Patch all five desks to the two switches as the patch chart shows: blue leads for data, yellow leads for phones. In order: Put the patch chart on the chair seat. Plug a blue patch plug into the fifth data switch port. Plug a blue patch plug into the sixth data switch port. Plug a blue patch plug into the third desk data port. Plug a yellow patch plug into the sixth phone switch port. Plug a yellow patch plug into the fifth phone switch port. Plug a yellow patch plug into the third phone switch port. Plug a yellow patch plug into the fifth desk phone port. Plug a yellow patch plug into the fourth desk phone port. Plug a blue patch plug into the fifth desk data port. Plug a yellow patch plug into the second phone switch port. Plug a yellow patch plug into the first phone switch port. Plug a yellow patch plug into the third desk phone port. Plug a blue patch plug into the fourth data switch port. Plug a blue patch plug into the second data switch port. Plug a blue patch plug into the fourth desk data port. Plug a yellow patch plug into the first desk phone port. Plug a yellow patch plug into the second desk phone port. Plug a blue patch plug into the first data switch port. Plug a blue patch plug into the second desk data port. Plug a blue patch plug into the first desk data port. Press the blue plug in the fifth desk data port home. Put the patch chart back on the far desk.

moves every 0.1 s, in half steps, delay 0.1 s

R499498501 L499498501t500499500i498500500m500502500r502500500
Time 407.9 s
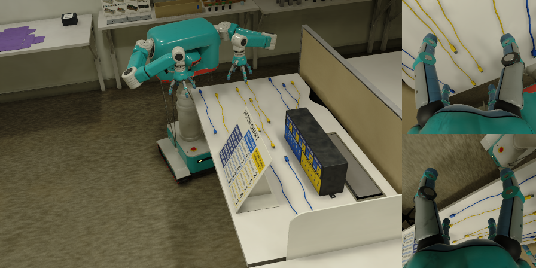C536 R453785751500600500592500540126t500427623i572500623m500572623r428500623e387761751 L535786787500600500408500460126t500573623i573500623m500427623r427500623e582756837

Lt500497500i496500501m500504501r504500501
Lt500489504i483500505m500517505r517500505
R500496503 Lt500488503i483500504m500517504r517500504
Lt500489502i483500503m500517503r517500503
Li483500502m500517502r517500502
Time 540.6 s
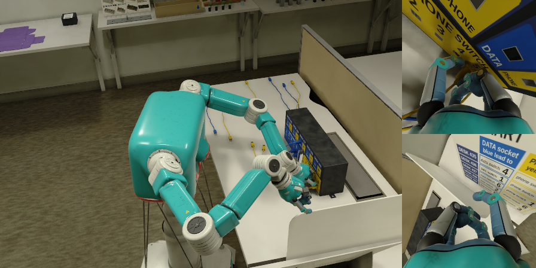C536 R569752488564577492424564509000t500516597i519500623m500485573r482500623e484731445 L601819592568571518569429517000t500483596i520500621m500516570r485500615e543760648

L500500498500500500500r489500505
Lr492500504
Lr494500504
Lr497500504
L496502499r498500503
L488500498500502504500r499500503
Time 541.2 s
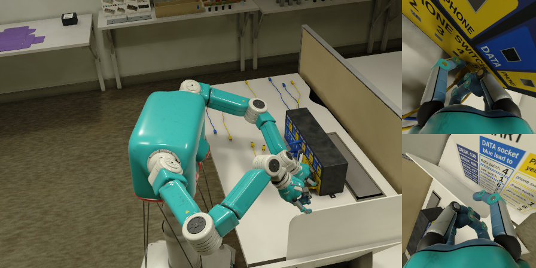C536 R569752488564577492424564509000t500516597i519500623m500484573r482500623e484731445 L601819592569571517568429518000t500483596i517500621m500516570r483500617e543760649

L477498497499506508500r497500503
L465498494498510512500r495500504
L461500495498510512500r494500503
L473502495499506508500r494500501
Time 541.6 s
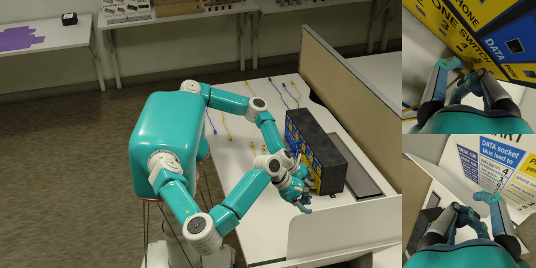C536 R569752488564577492424564509000t500516597i519500623m500485573r482500623e484731445 L597819591565574514573433516000t500483596i517500621m500516570r482500620e544760651

Lr499500499
Li500500501r503500500
L498496500r505500502
Lr505500502
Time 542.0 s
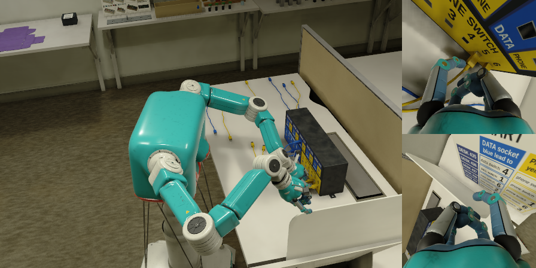C536 R569752488564577492424564509000t500516597i519500623m500484573r482500623e484731445 L594820590563577512575436514000t500483596i517500622m500516569r479500621e544760652

Li499500501r503500501
hold
L494496503
L493498505
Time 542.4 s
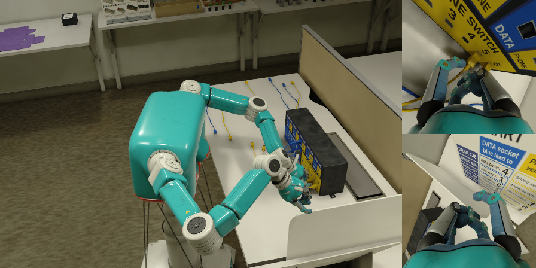C536 R569752488564577492424564509000t500516597i519500623m500485573r482500623e484731445 L594820590563577512575436514000t500483596i517500623m500516570r483500623e544760652

L495498505
hold
hold
Li493500500r507500500
Li486500493r514500493
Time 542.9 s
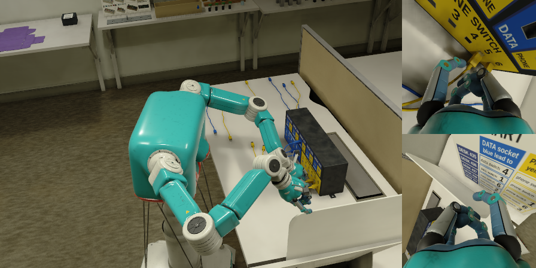C536 R569752488564577492424564509000t500516597i519500623m500484573r482500623e484731445 L593820591563577512575436514000t500483596i516500623m500516569r483500623e543760653

Li486500493r514500493
Li486500492r514500492
Li487500491r513500491
Li487500491r513500491
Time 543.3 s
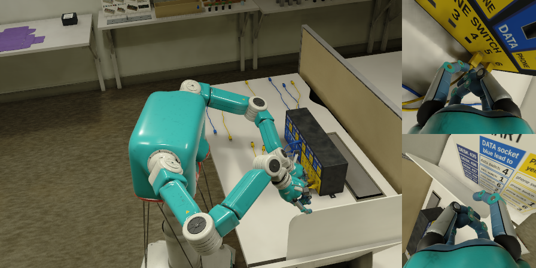C536 R569752488564577492424564509000t500516597i519500623m500485573r482500623e484731445 L593820591563577512575436514000t500483596i507500620m500516570r493500619e543760653

hold
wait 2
L504496501
L508496503
L511496505
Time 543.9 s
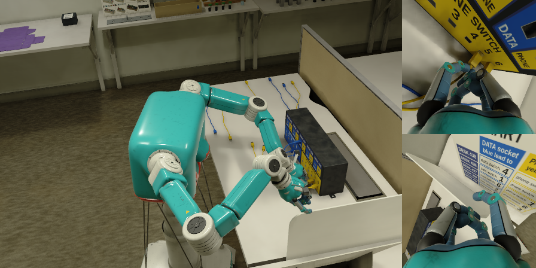C536 R569752488564577492424564509000t500516597i519500623m500484573r482500623e484731445 L593820591563577512576436514000t500483596i506500619m500516570r494500618e544760653

L515496504
L517496504
L517496504
L517496506
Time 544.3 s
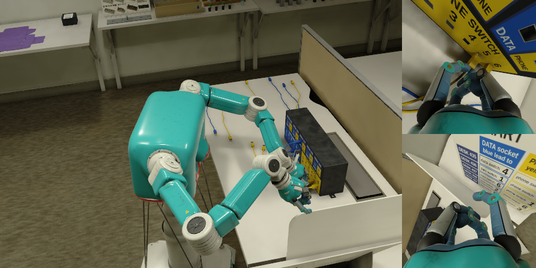C536 R569752488564577492424564509000t500516596i519500623m500485573r482500623e484731445 L594820591563577511576436514000t500483596i507500619m500516570r494500618e544760653

L521496505
L523496507
L525498507
L523498509
